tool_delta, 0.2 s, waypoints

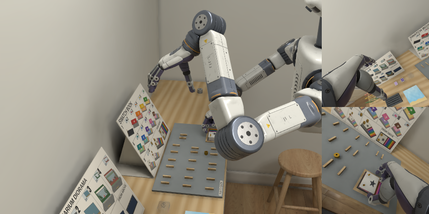R 247 967 1775, 10 98 -16, -98 13 17, 44, tips 15 6 120, 15 87 121, 6 44 73, -9 40 65, -22 39 59. L 26 466 1132, 0 100 0, 98 0 -19, 96, tips 15 12 123, 21 -106 124, 4 -106 125, -13 -107 122, -28 -104 102. Base. Camera 1015, -1 42 91, 100 2 0

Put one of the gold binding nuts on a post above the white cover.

R503497481500500500501t500500500i500500500m500500502r499500501l500500500
